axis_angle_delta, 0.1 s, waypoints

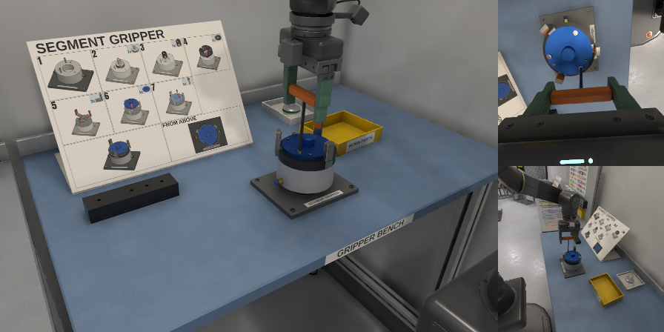R 452 142 195, 0 0 -100, -100 8 0, 79. Base. Camera -38 579 459, 72 -48 -51, -55 -84 1

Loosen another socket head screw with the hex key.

position: 0.0 0.0 0.0; rotation: 0.00 0.00 1.00 27.1; gripper: 7.0
base: 0.0 0.0 0.0
